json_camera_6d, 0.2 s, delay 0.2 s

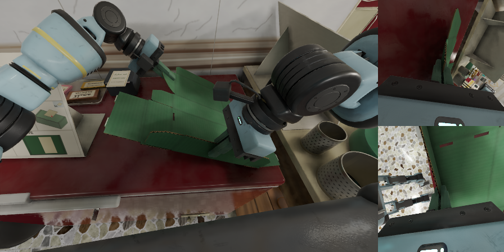R 58 57 329, -49 56 67, -5 -79 62, 3. L -63 -164 480, 67 44 59, 74 -46 -49, 2. Base. Head -8 52. Camera 427, 0 -61 -79
{"right": {"position": [0.058, 0.057, 0.329], "rotation": [-0.872, -0.266, -0.410, -0.050, -0.786, 0.617], "gripper": 0.003}, "left": {"position": [-0.063, -0.164, 0.480], "rotation": [-0.060, -0.768, 0.637, 0.737, -0.465, -0.490], "gripper": 0.002}, "base": [0.000, 0.000, 0.000], "head": [-0.142, 0.909]}

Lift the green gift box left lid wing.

{"right": {"position": [0.050, 0.063, 0.335], "rotation": [-0.890, -0.246, -0.385, -0.051, -0.784, 0.618], "gripper": 0.000}, "left": {"position": [-0.062, -0.162, 0.480], "rotation": [-0.029, -0.814, 0.581, 0.737, -0.410, -0.538], "gripper": 0.000}, "base": [0.000, 0.000, 0.000], "head": [-0.142, 0.908]}
